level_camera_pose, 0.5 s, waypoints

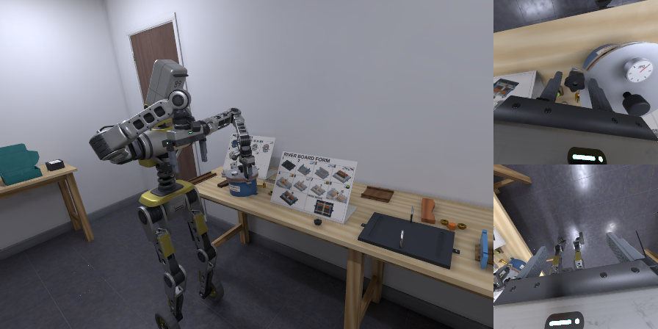R -210 262 810, 0 100 0, -64 0 -77, 110. L -39 553 1394, 0 100 0, -46 0 89, 50. Base. Camera 699, -3 33 94, 100 9 0
R447566453500600500436500423110 L490638598500600500454500589050 B500500500

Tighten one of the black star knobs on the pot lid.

L490638598500600500402500518050 B499500500
